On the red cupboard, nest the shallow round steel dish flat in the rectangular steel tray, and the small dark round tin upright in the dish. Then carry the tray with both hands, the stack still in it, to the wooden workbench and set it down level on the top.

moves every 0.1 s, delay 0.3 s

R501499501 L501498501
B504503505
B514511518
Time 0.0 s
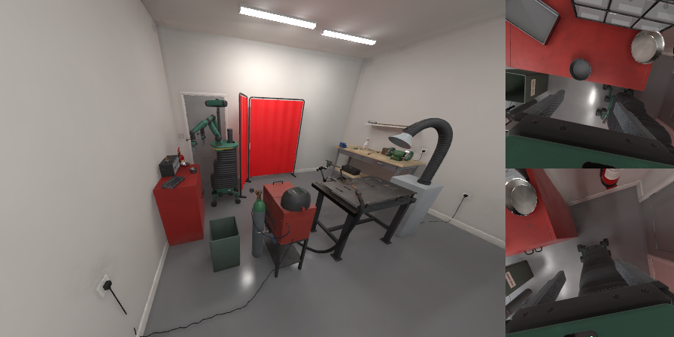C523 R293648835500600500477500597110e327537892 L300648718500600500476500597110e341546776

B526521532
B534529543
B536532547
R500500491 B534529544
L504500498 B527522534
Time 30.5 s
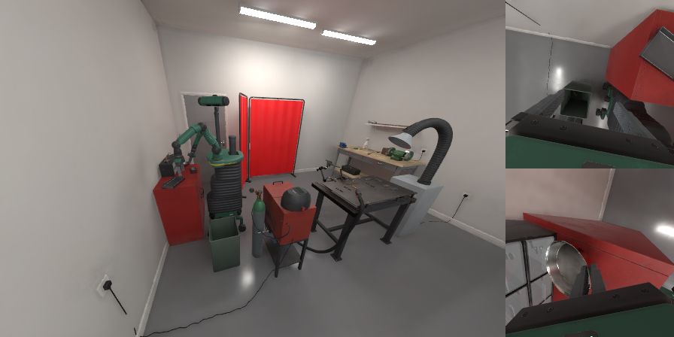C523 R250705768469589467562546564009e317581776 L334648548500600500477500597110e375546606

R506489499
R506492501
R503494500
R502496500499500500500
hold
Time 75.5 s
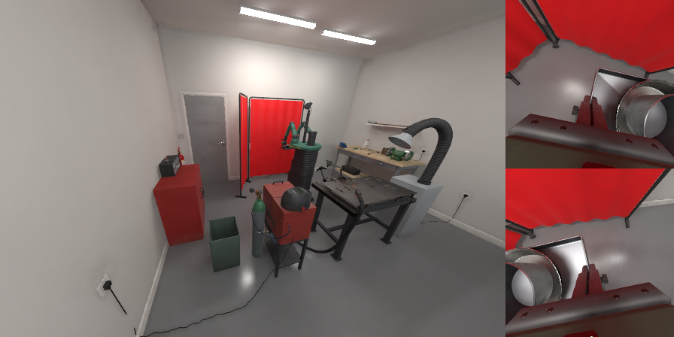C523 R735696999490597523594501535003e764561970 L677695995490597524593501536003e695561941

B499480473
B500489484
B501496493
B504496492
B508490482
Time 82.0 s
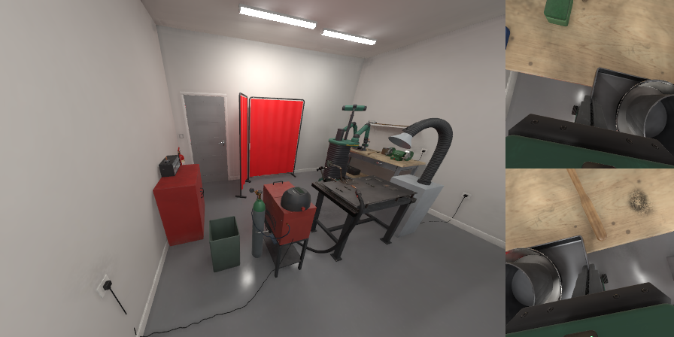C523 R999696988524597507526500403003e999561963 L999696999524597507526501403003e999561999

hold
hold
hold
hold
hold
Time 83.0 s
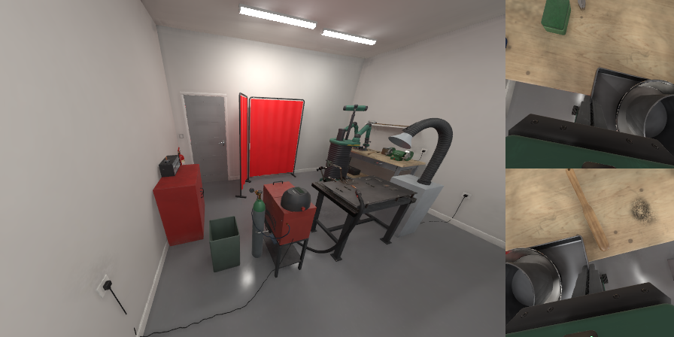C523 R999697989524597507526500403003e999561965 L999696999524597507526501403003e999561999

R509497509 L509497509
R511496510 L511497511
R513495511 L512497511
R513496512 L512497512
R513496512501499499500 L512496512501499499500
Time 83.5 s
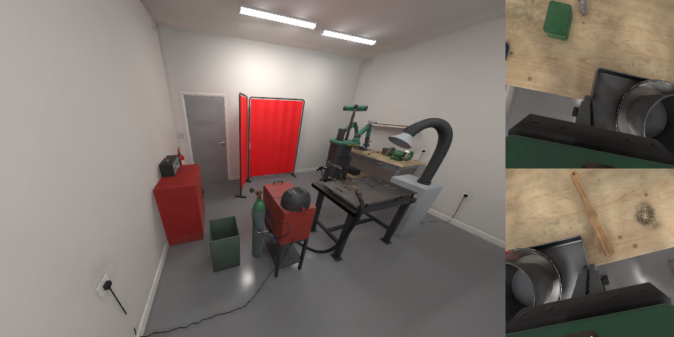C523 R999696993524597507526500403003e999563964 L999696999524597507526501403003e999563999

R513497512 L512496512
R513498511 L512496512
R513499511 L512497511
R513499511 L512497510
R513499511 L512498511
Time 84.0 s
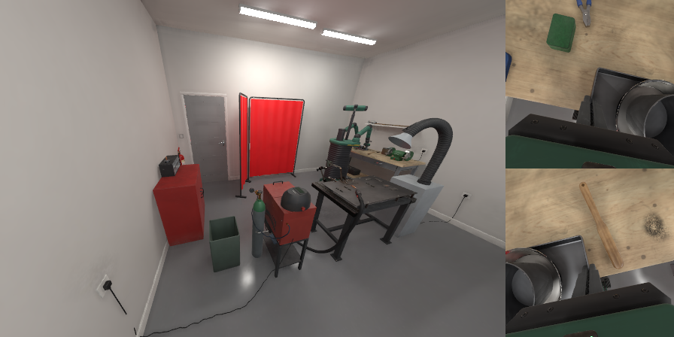C523 R999696999524597507527501404003e999569964 L999696999525597508527501404003e999566999

R513499511 L512499510
R513500511 L512500511500499500500
R514501511 L512501511
R514502511500500499500 L512502511
R513504509 L511504509
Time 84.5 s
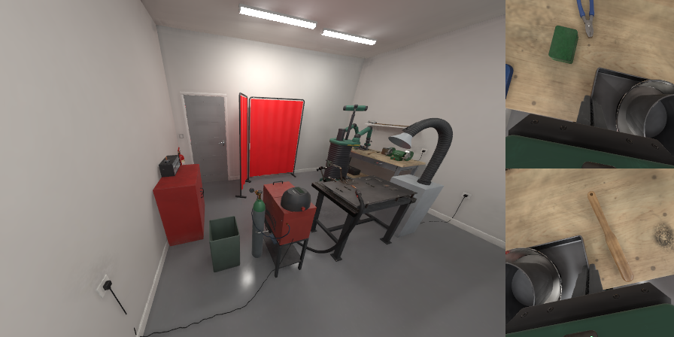C523 R999697999524597508527501404003e999574965 L999697999525597508527501404003e999570999

R512507507500500499500 L510507508
R510510506 L509510507500500499500
R507512504 L506512505
R504513503 L503513503
R502512501500500499500 L501512501
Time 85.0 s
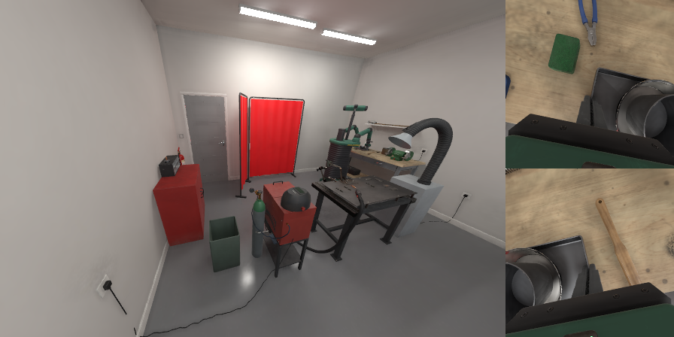C523 R999702999524597508528501404003e999583967 L999701999524597508528501404003e999577999

R500511500 L499511501
R499508499 L498508500500500500500
R499506499 L497506500
R499504499 L497504500
R499502499 L497502500
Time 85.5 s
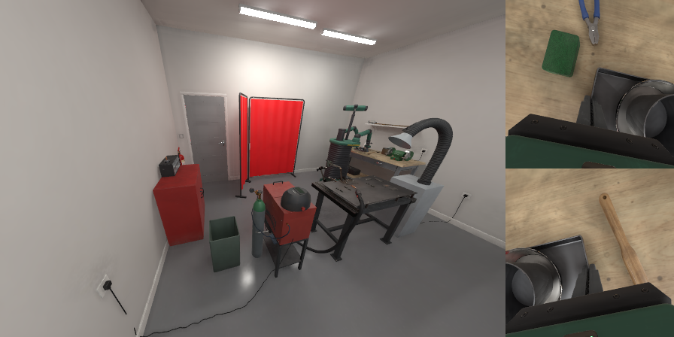C523 R999710999524597508528501404003e999591970 L999709999525597508528501404003e999585999

hold
L497497499500500500500
hold
hold
R498497499
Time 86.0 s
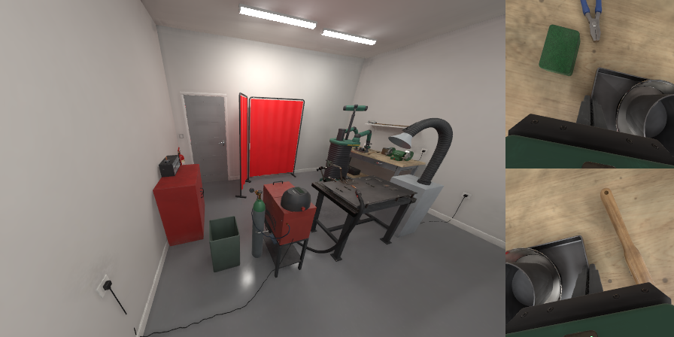C523 R999713999524597508529501404003e999594970 L999712999525597508529501404003e999588999

R498498499 L498497500
R499499499 L498498500
R499499498
R499499498 L498498499
R498499497 L498499499
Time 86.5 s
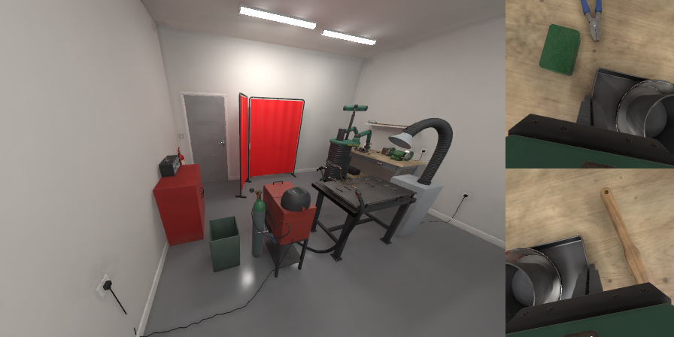C523 R999713999524597508529501404003e999594971 L999712999525597508529501404003e999588999

R498499498 L498499499
R498499498 L498498500
R499500498 L498498500
R499500498 L498499500
R499500498 L498499500
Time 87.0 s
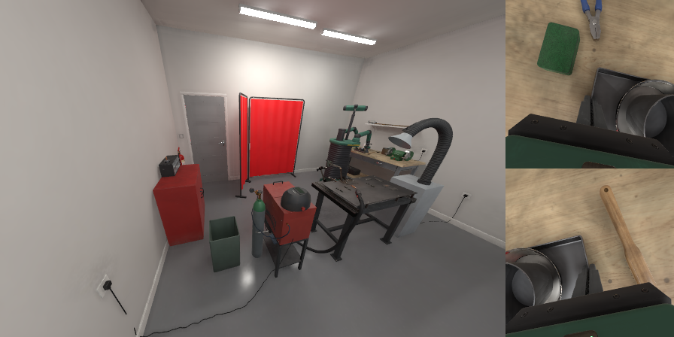C523 R999714999524597508528501404003e999595971 L999714999525597508529501404003e999589999

R499499499 L498499500
R499499499 L498499500
R499500499 L498499500
R499501498 L498499500
R499497499 L499497500
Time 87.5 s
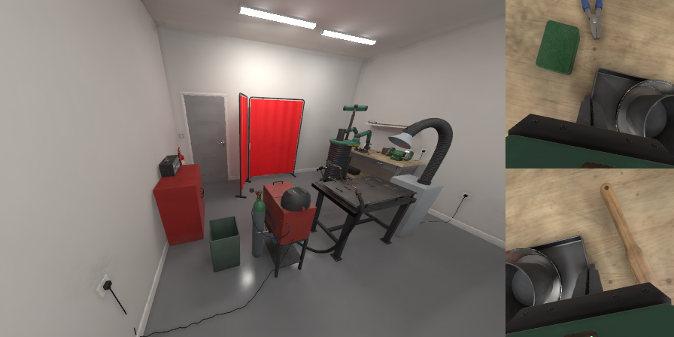C523 R999715999524597507528500404003e999596971 L999715999524597508529500404003e999590999

hold
hold
hold
hold
hold
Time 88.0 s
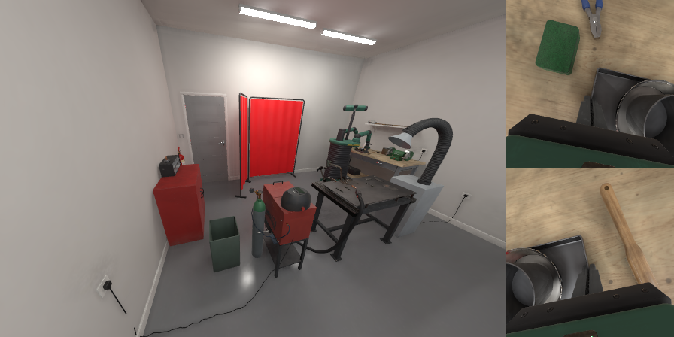C523 R999715999524597507528500404003e999595971 L999715999524597508529500404003e999590999

R499498498
L498498499
hold
hold
R499497499
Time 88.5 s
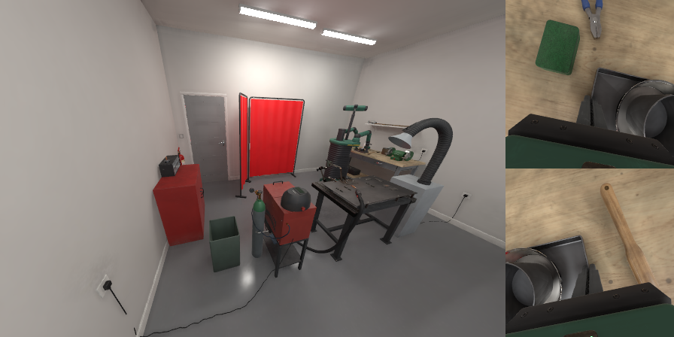C523 R999715999524597507528500404003e999596971 L999715999524597508529500404003e999590999

hold
hold
hold
R498497499
hold
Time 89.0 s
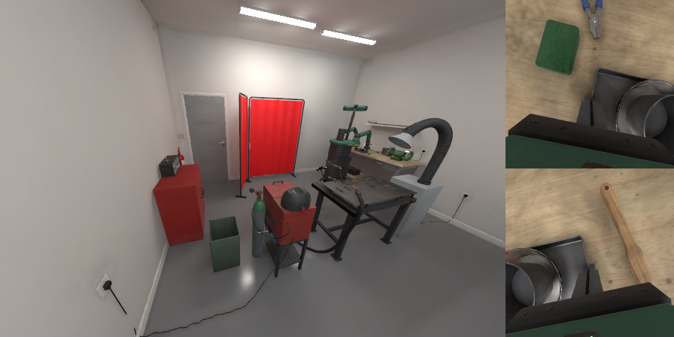C523 R999715999524597507528500404003e999595971 L999715999525597508529500404003e999590999

hold
hold
R499498499500500500525 L498499500501500500525
hold
L499499499
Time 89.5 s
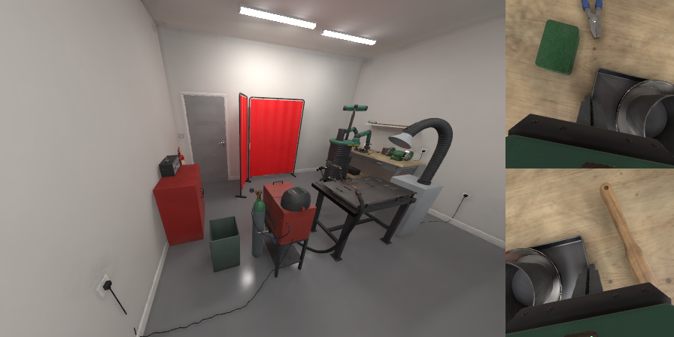C523 R999715999525597507528500404003e999595971 L999715999525597508529500404003e999590999

hold
hold
hold
hold
hold
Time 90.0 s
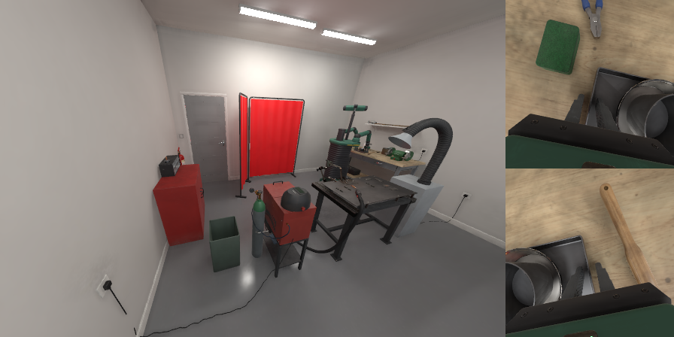C523 R999715999525597507528500404028e999595971 L999715999525597508529501404027e999590999

R498496499 L499496499
R498493499 L498493499
R497489499 L497489499
R495485498 L495485498
R493480498 L494478498
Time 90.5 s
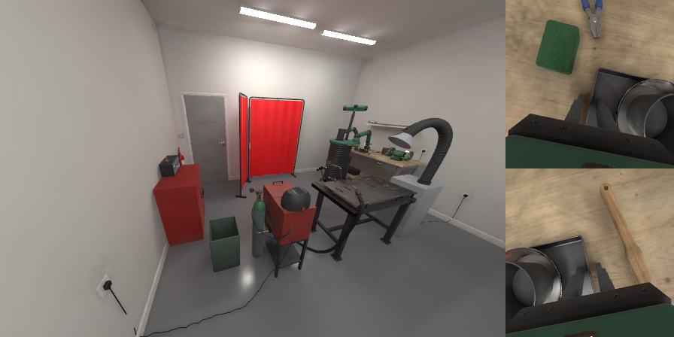C523 R999714999525597507528500404028e999594971 L999714999525597508529501404028e999589999

R492475498 L492475498
R492472498 L492473498
R491472497 L491473498
R491472496 L491474498
R491473495 L490474497
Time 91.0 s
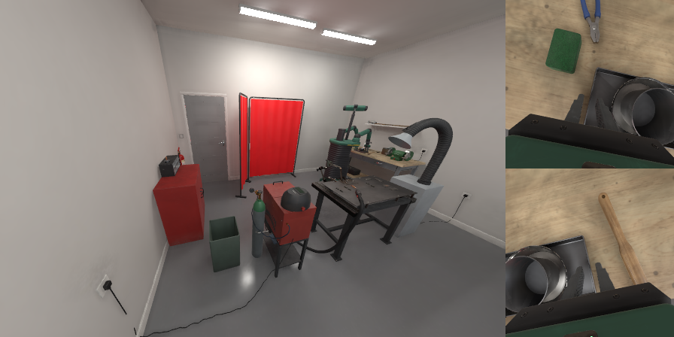C523 R999705999525597508528500404028e999587970 L999705999525596508529501404028e999582999

R489474493 L487474497
R487475492 L484474497
R485475490 L481476499
R483477488 L479479500
R482481487 L477482500
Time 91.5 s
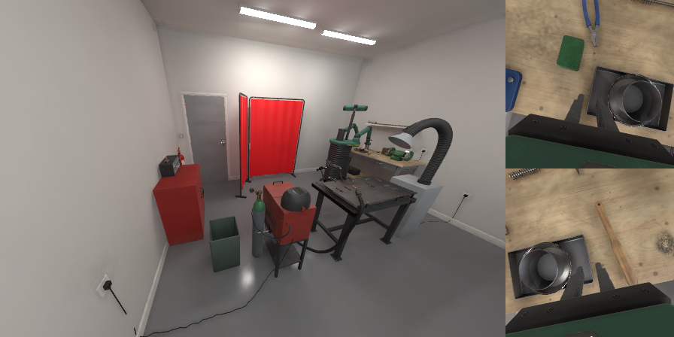C523 R999690999525597508528500404028e999572966 L999691999525596509529501404028e999568999

R481484486 L476484500
R480487485 L476485501
R479488484 L475485501
R480490483 L474488501
R481490485 L475490501
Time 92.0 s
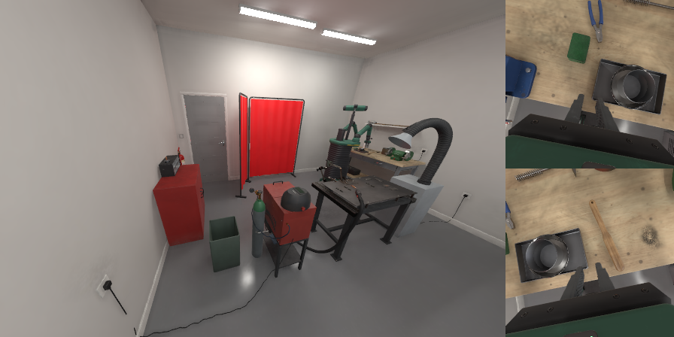C523 R999681999525597508528500404028e999560961 L999682999525596509529501404028e999557999

R484493486 L479493502
R487495487 L483495502
R490496490 L488496501
R493497494 L492497500
R496498497 L495498500
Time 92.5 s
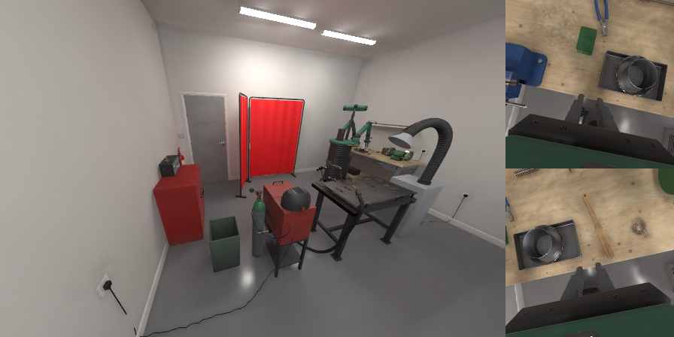C523 R999677996525597508528500404028e999554958 L999677999525596508529501404028e999551999

hold
R499499499
hold
hold
hold
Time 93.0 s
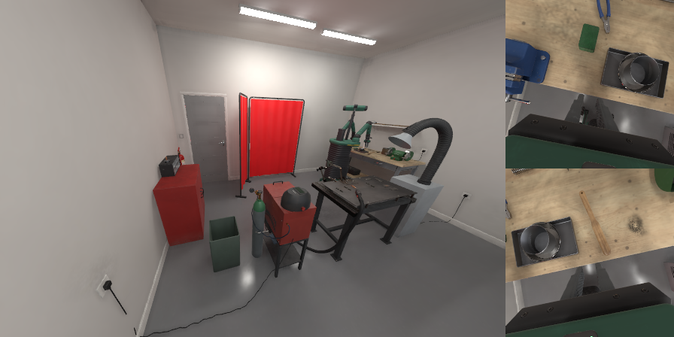C523 R999677993525597507528500404028e999552956 L999677999525597508529501404028e999550999

L499498500
hold
hold
hold
hold
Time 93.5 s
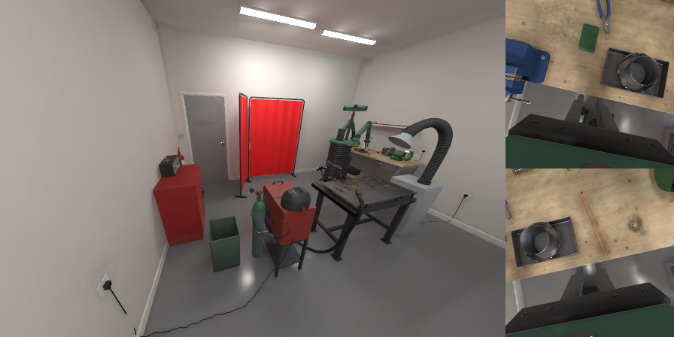C523 R999677993525597507528500404028e999552956 L999677999525597508529501404028e999550999

L499499500
hold
hold
hold
hold
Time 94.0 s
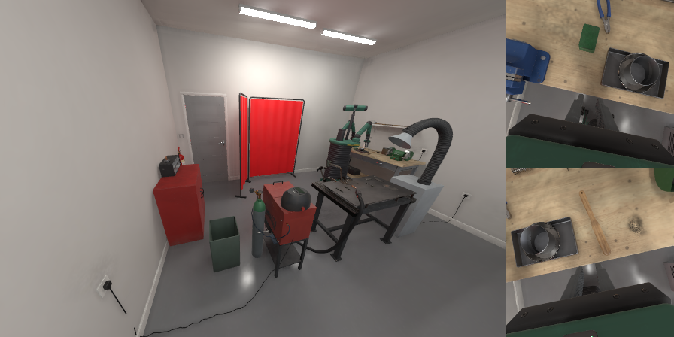C523 R999677993525597507528500404028e999552956 L999677999525597508529501404028e999550999

hold
hold
hold
hold
hold
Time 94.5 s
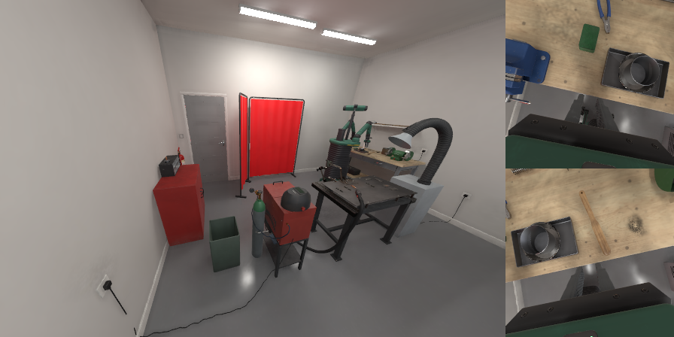C523 R999677993525597507528500404028e999552956 L999677999525597508529501404028e999550999

hold
hold
hold
hold
hold
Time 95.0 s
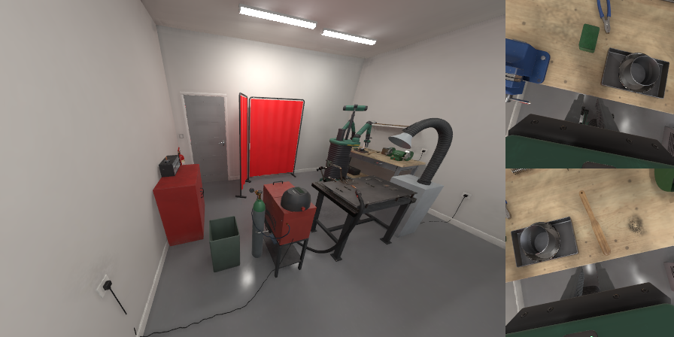C523 R999677993525597507528500404028e999552956 L999677999525597508529501404028e999550999

done
